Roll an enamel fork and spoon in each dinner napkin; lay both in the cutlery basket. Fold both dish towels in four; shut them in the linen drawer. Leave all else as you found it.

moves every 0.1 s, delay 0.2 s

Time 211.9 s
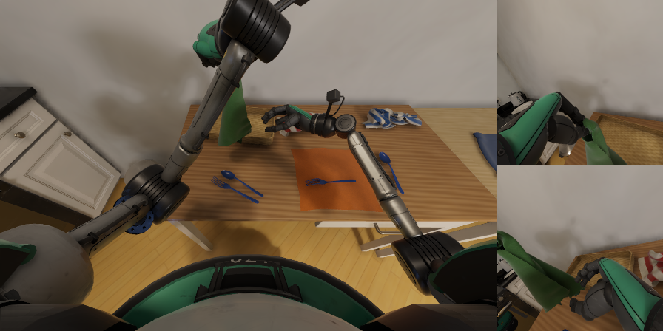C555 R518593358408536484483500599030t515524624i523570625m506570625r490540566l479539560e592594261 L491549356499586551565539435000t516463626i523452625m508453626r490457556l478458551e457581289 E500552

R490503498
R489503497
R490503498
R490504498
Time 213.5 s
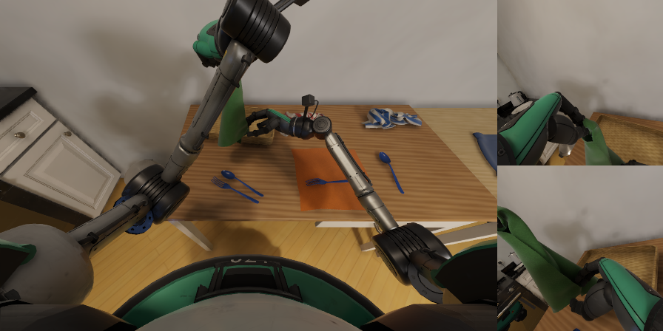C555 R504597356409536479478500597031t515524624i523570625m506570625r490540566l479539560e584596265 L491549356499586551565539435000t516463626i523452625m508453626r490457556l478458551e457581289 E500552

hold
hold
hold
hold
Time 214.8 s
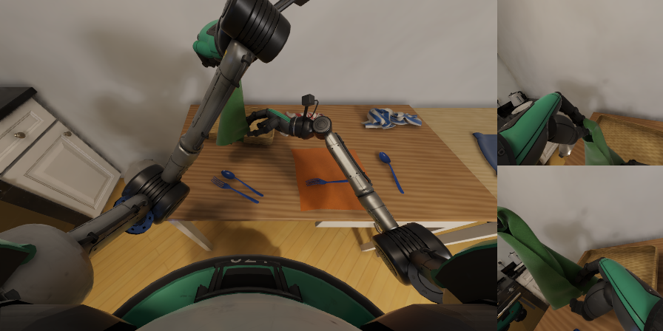C555 R503596356409536479478500597031t515524624i523570625m506570625r490540566l479539560e584596265 L491549356499586551565539435000t516463626i523452625m508453626r490457556l478458551e457581289 E500552

R494501497
R494501498
R496500499
hold
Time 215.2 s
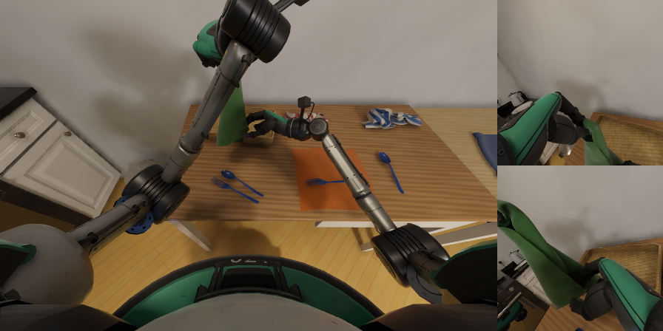C555 R501597355409536479478500597031t515524624i523570625m506570625r490540566l479539560e583596265 L491549356499586551565539435000t516463626i523452625m508453626r490457556l478458551e457581289 E500552

hold
hold
hold
R499499501t500505500i500496500m500495500
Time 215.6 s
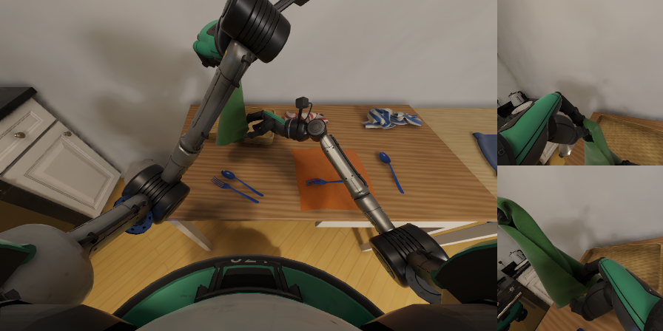C555 R500597354409536479478500597031t515524624i523570625m506570625r490540566l479539560e583596265 L491549356499586551565539435000t516463626i523452625m508453626r490457556l478458551e457581289 E500552

R499499502
R498499503i500496500m500495500
R499500503t500504500i500496500m500495500
R499499504i500496500m500495500
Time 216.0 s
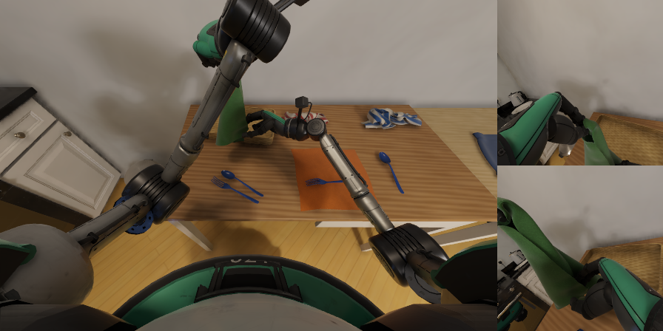C555 R500597355409536479478500597024t515527624i523567625m506566625r490540566l479539560e583596265 L491549356499586551565539435000t516463626i523452625m508453626r490457556l478458551e457581289 E500552

R499500504t500503500i500496500m500495500
Rt500503500i500496500m500495500
Rt500504500i500496500m500495500
R500499500i500496500m500495500
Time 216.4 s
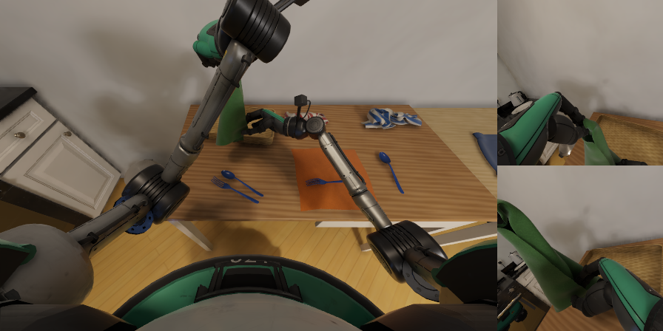C555 R499597356409536479478500597015t515531624i523562625m506560625r490540566l479539560e582596267 L491549356499586551565539435000t516463626i523452625m508453626r490457556l478458551e457581289 E500552

Rt500504500i500496500m500495500
Rt500504500i500496500m500495500
Ri500495500m500495500
R502499500t499504500i500495500m500494500
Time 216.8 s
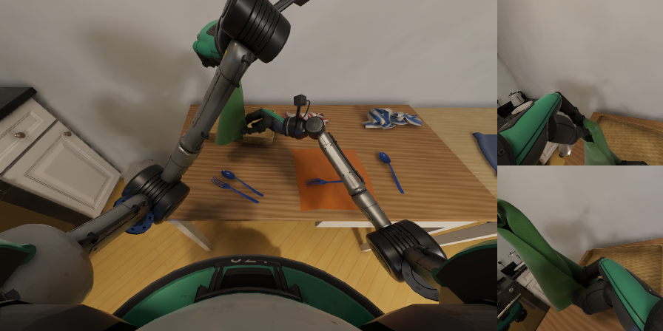C555 R499597357409536479478500597006t515535624i523558625m506554626r490540566l479539560e582596267 L491549356499586551565539435000t516463626i523452625m508453626r490457556l478458551e457581289 E500552

R507498499t499504500i500495500
R513497498t500506499i500494499m500496499
R516496498t500504499i500494498
R516495498t500509497i499496498m499494497l500500499
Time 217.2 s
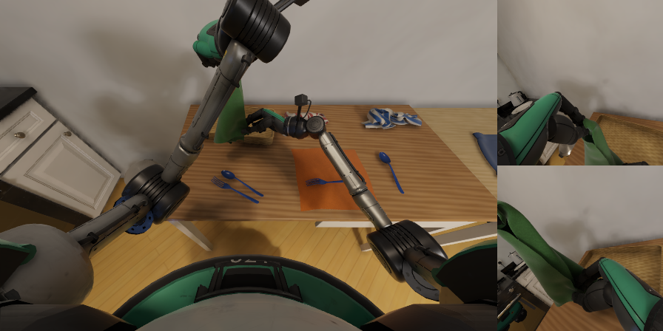C555 R500597357409536479478500597000t515536625i524553626m507550627r490540566l479539560e582596266 L491549356499586551565539435000t516463626i523452625m508453626r490457556l478458551e457581289 E500552

R516495499t501516495i498494498m499491496r500500497l500500498
R515495499t502522492i497492497m498489494l501500497
R515495499t502522492m498489494r500500497
R514496499r500500497l501501497
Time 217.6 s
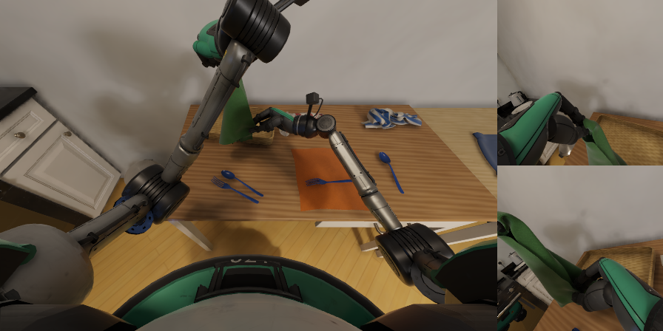C555 R507595356409536479478500598000t515536625i524551625m507549627r490540565l479539559e586595265 L491549356499586551565539435000t516463626i523452625m508453626r490457556l478458551e457581289 E500552

Rr500500497
R503499500r500500497l500500498
Rr500500497l500500498
Rl500500498
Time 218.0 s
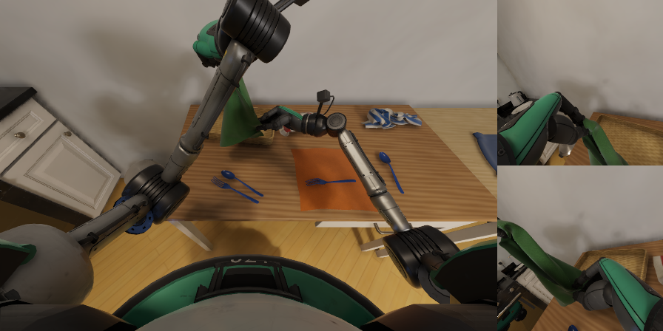C555 R512594356409536479478500597000t515540624i524551626m502546625r490540561l479540555e588594264 L491549356499586551565539435000t516463626i523452625m508453626r490457556l478458551e457581289 E500552

Rr500501497l500501498
Rl500501498
hold
R500498499r500501499l500501499 L499500499500502501500
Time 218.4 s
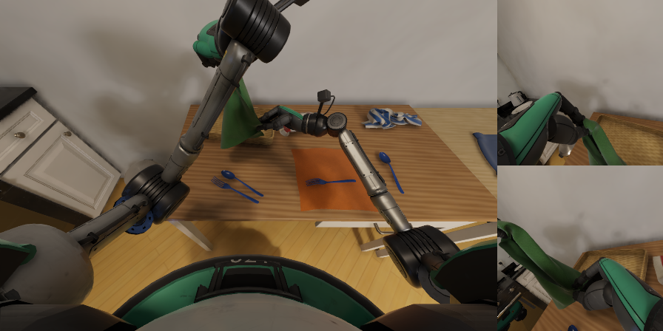C555 R512594356409536479478500597000t515540624i524551626m502546625r490540558l479540553e589594264 L491549356499586551565539435000t516463626i523452625m508453626r490457556l478458551e457581289 E500552

R501495498501500499500l500501499 L496500498499507503500e485499502
R502491496501499498500r499501499 L493501497498512506500e476499503
R502489495501499497500r499501499 L491500496498514507500e476500501
R502490495501500497500r499502499 L491501496497514507500e481503498
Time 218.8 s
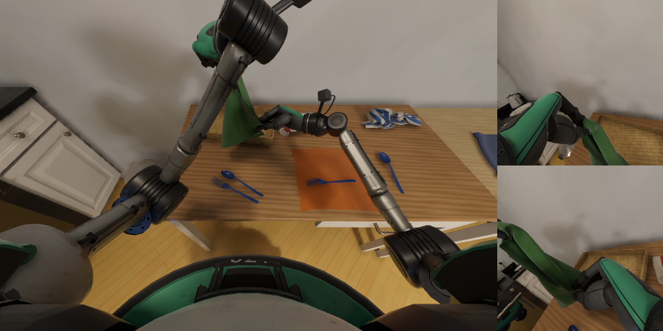C555 R512593356409536479478500597000t515540624i524551626m502546625r490541557l478541551e589594264 L490549356500587550562539432000t516463626i523452625m508453626r490457556l478458551e455581289 E500552

R503489495501500497500 L492500496497514506500e483504497
R504489496500499497500r500501500 L492501496498513506500
R503489496500499497500 L493501496498514506500
R503489496501499498500 L492501497498514507500
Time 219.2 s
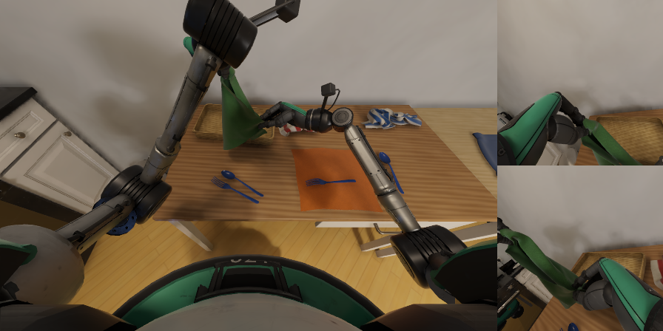C555 R513589354411540479477499597000t515540624i524551626m502546625r490543556l478542551e592593264 L487549354501588547543542420000t516463626i523452625m508453626r490457556l478458551e446582289 E500552

R503489496501500498500 L492500497498514507500e479498498
R503489496501500497500 L492501496497513507500e479497499
R502489496501499497500 L493500496497513506500e480497498
R503490496500499497500 L492501496498514506500e479497497
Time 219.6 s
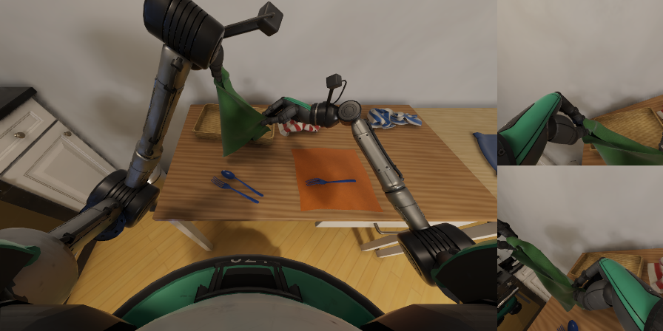C555 R515585352413544479476500597000t515540624i524551626m502546625r490543556l478542551e594591264 L484550353501590544522543412000t515463626i523452625m508452626r490457556l478458551e439583287 E500552

R503489496500499498500 L492500497498514506500e480497497
R502489496500500498500 L492502497497514507500
R501489496501500497500 L492501496498514507500
R502490496501499497500 L492503496498514506500
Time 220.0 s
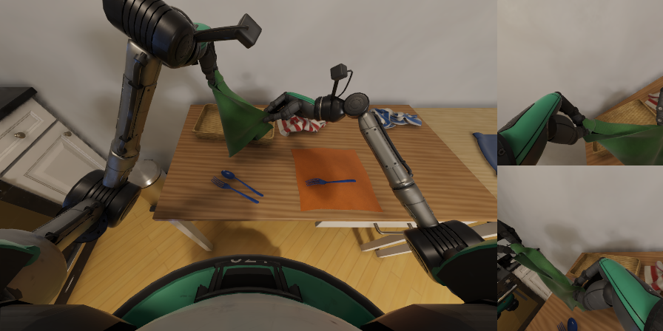C555 R516580350415547478476500597000t515540624i524551626m503546625r490543556l478542551e597589265 L481551351501591540501540409000t515463626i523452625m508452626r490457556l478458551e431581286 E500552

R501490496501499496500 L492504495498514505500
R499489496501500496500 L491504495498514505500
R498489495501500496500 L491504495498514505500
R498490495501499496500 L492505495498514505500
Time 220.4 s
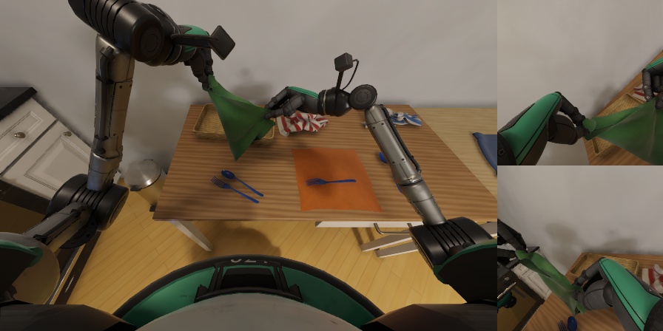C555 R517576349417551479475500597000t515541624i524552626m503546625r490543556l478542551e598587267 L478552349500593537479537409000t515463626i523452625m508452626r490457556l478458551e425582284 E500552

R498490495501499495500 L491505495498514505500
R498490495501500495500 L491506496497514505500
R498489495501500495500 L490505496497515505500
R498489496501500496500 L490505496498515505500
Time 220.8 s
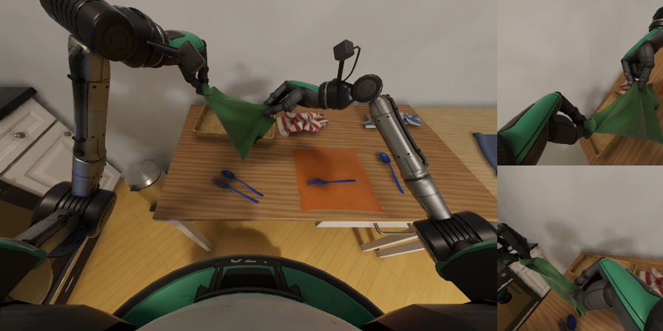C555 R515572347420557479474500597000t516541624i525552626m503546625r490543556l478542551e600585269 L475554347501594535459532415000t516463626i523452625m508452626r490457556l478458551e420582280 E500552

R498489497501499496500 L490505495498514505500
R499489497502499496500 L490506495498514505500t501479492i497510496
R500490496502500495500 L490506495498514505500
R500490496501500495500 L490507495497515505500
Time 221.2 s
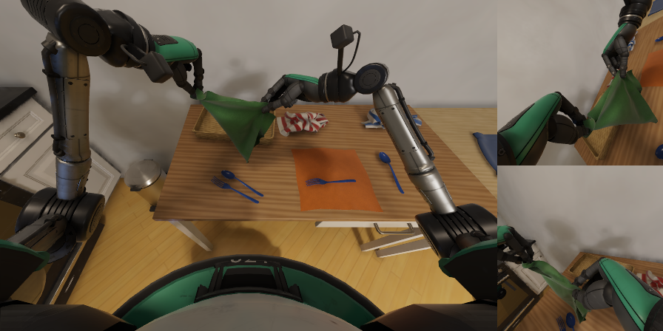C555 R514568345424562480474500597000t517542624i525554626m503545624r490543556l478542551e600582272 L472557345502595532440526424000t516462625i523452625m508452626r490457556l478458551e416582278 E500552

R500490496501500495500 L489507495497515505500
R500488496501500496500 L488507496498514506500
R501489496501500496500 L488506496498514506500
R501490497501500496500 L489505496498512505500
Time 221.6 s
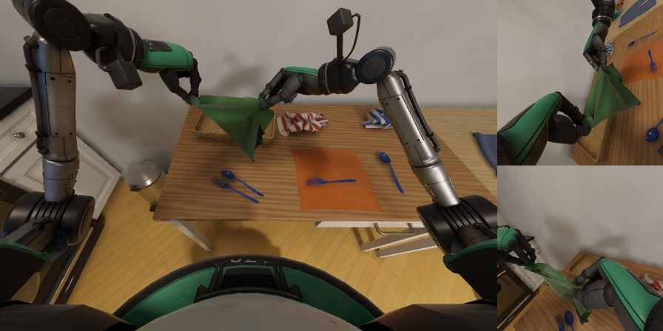C555 R513564343428567481474500596000t518543624i526555627m504543623r490543556l478542551e600580275 L469559342502596529424520438000t517461625i524450626m508452626r490457556l478458551e412581276 E500552

L492503498498507503500
Rm501498499
hold
R506498502
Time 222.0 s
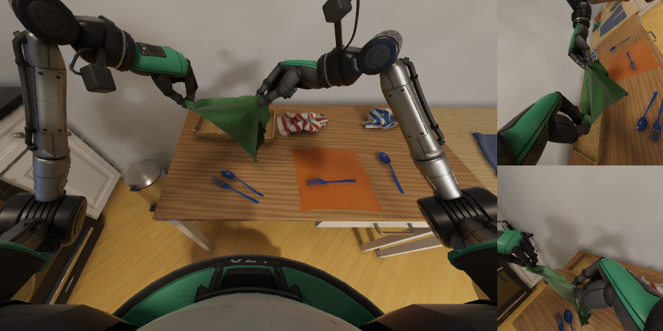C555 R512561341432571481473500596000t520543624i526556627m504540622r490543556l478542551e600578277 L466561341501596527414515451000t518459625i525448626m508452626r490457556l478458551e410580275 E500552

hold
hold
hold
hold
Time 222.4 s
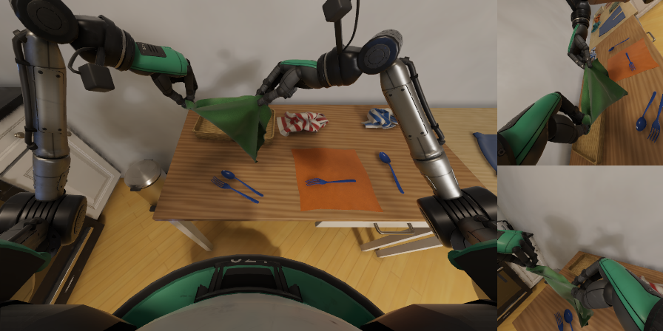C555 R512561341432571481473500596000t520543624i526556627m505540622r490543556l478542551e600578277 L466561341501597526414515451000t518459625i525448626m508452626r490457556l478458551e410580275 E500552

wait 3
R503499502 L498501501
R500499502 L500502501
R498498502 L502502501
R498498501 L503501500
L503500500500500501500
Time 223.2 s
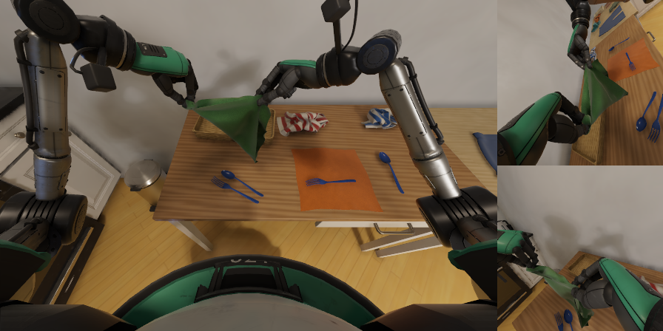C555 R511561341432571481474500596000t520543624i526556627m505540622r490543556l478542551e600578278 L466561341501597526414514451000t518460625i525449626m508452626r490457556l478458551e410580275 E500552

R500499500
L500500500
hold
hold
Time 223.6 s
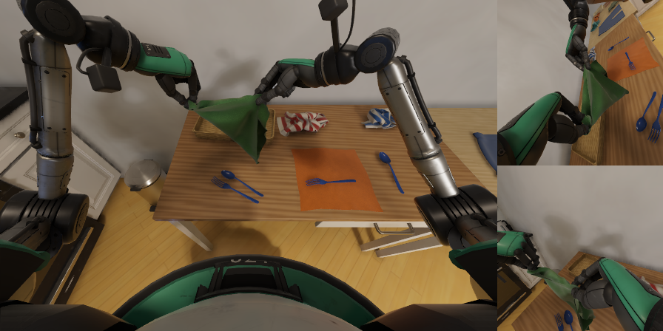C555 R511561342432571482474500597000t520543624i526556627m505540622r490543556l478542551e599577278 L468561341500597526414514451000t518460625i525449626m508452626r490457556l478458551e411580276 E500552

hold
R500500500
hold
hold
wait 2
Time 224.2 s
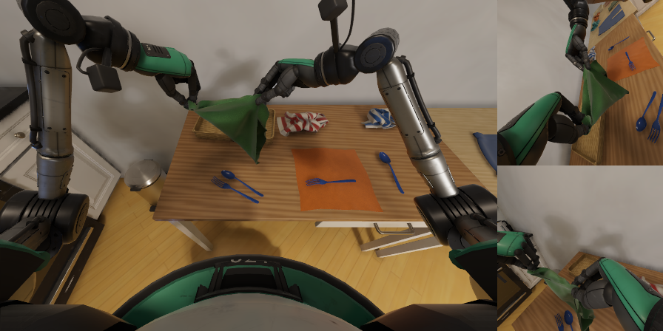C555 R511561342432571482474500596000t520543624i526556627m505540622r490543556l478542551e599578278 L467561341500597526414513451000t518460625i525449626m508452626r490457556l478458551e411580276 E500552

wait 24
Rm500504501
hold
hold
Rm500504501
hold
Rm500504501
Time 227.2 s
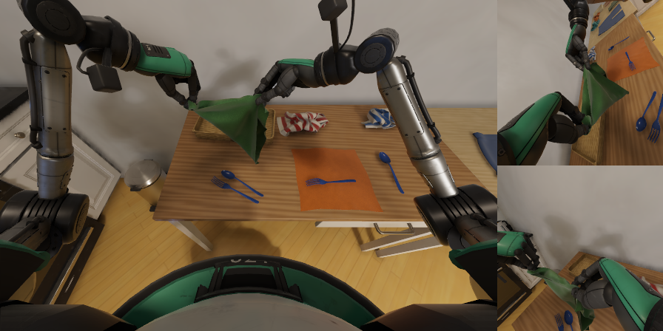C555 R511561342432571482474500596000t520544624i526556627m505541621r490543556l478542551e599578278 L467561341500597526414513451000t518460625i525449626m508452626r490457556l478458551e411580276 E500552

Rm500504501
Rm500504500
hold
Rm500504501
Rm500505502
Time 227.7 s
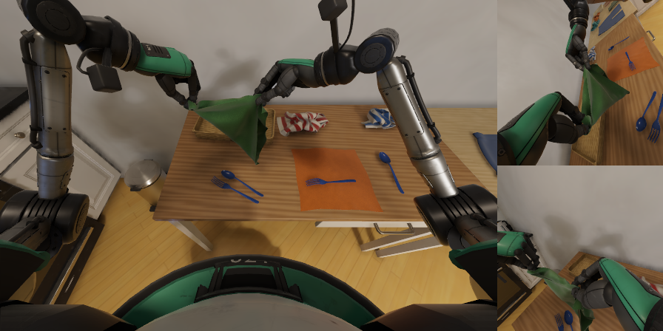C555 R511561342432571482474500596000t520544624i526556627m505544621r490543556l478542551e599578278 L467561341500597526414513451000t518460625i525449626m508452626r490457556l478458551e411580276 E500552

Rm500506503
hold
Rm500506503
Rm500505502
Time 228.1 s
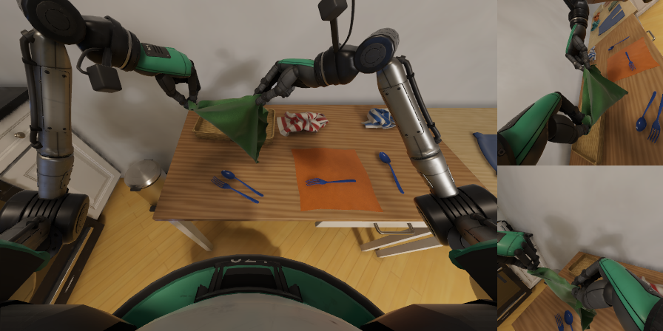C555 R511561342432571482474500596000t520544623i526556627m505547621r490543556l478542551e599578278 L467561341500597526414513451000t518460625i525449626m508452626r490457556l478458551e411580276 E500552

Rm500505502
Rm500505502
Rm500505502
Rm500505502
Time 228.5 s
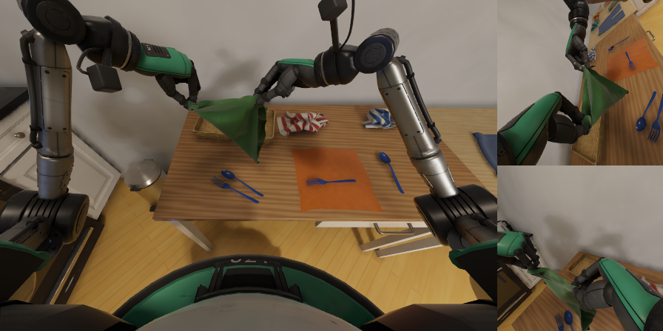C555 R511561342432571482474500596000t518545623i526556627m505553623r490543556l478542551e599578278 L467561341500597526414513451000t518460625i525449626m508452626r490457556l478458551e411580276 E500552

Rm500505501
Rm500505501
Rm500505501
Rm500505501
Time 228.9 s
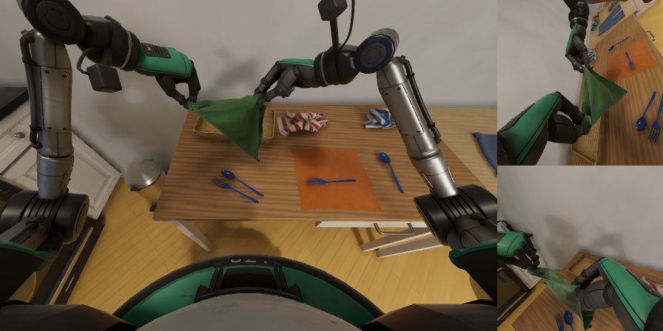C555 R510561342432571482474500596000t515547622i526555627m505559626r490543556l478542551e599578278 L467561341500597526414513451000t518460625i525449626m508452626r490457556l478458551e411580276 E500552

Rm500505501
Rm499505500
Rm499505500
Rm500505500
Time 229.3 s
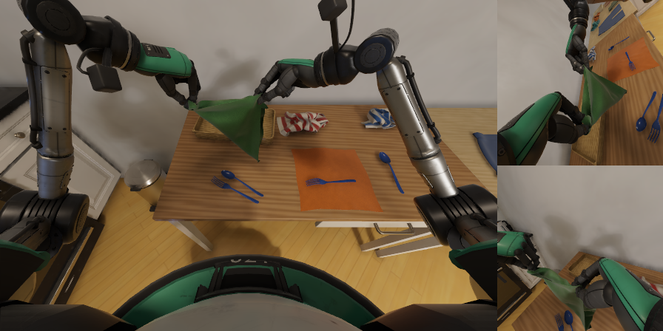C555 R510561342432571482474500597000t513549621i526555627m505566627r490543556l478542551e599578278 L467561341500597526414513451000t518460625i525449626m508452626r490457556l478458551e411580276 E500552

Rm500506501
Rm500506501
Rm500506500
Rm500505500
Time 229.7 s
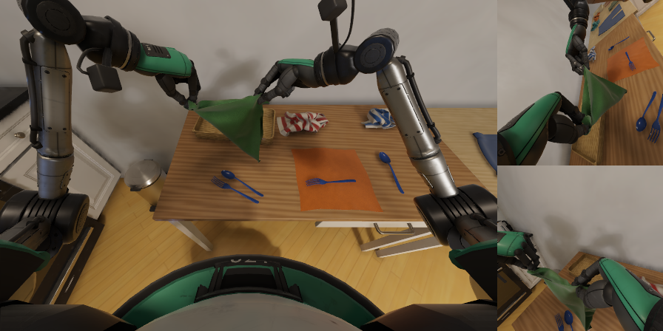C555 R510561342432571482474500597000t513550621i525555627m504572627r490543556l478542551e599578278 L468561341500597526414513451000t518460625i525449626m508452626r490457556l478458551e411580276 E500552

Rm500505500
Rm500506500
Rm500506500
Rm500506500
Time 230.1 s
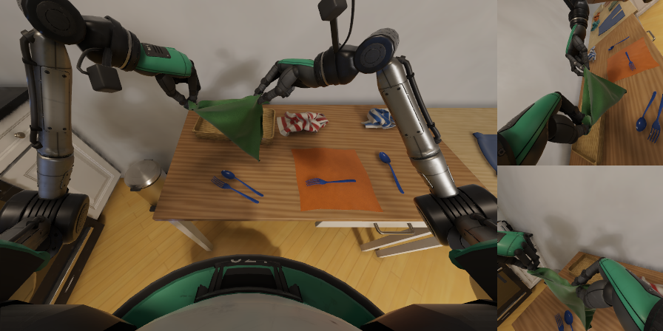C555 R510561342432571482474500597002t513550621i525554627m504579628r490543556l478542551e599578278 L467561341500597526414513451000t518460625i525449626m508452626r490457556l478458551e411580276 E500552

Rm500506500
Rm500506499
Rm500505499
Rt503482503i498505498m502477498r500498507l501498506
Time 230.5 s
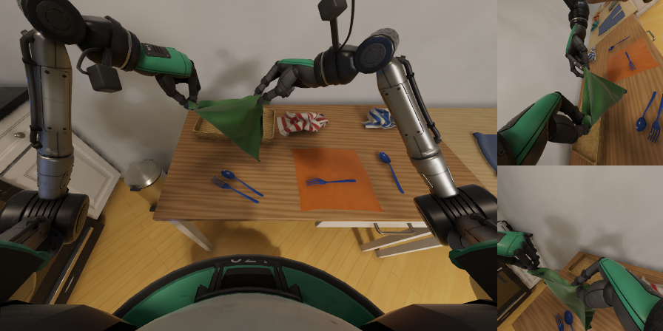C555 R510561342432571482474500597006t513550621i525554627m504586628r490543556l478542551e599578278 L467561341500597526414513451000t518460625i525449626m508452626r490457556l478458551e411580276 E500552

Rt503466503i497520497m502480498
Rt504457502i498528496m501489498
Rt501475501i499520499
Rt499495500i500506501m500504500r500500502l500500502
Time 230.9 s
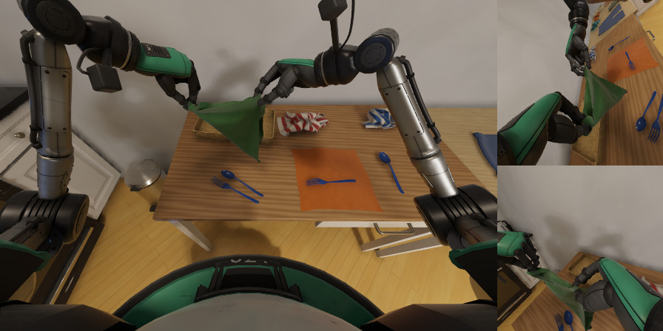C555 R511561342432571482474500597015t515536623i524559625m506573626r490541561l479540555e599578278 L467561341500597526414513451000t518460625i525449626m508452626r490457556l478458551e411580276 E500552

Rt499506500i501497502r500500502
Rt499507500r500500502
Rl500500501
Rr500499501
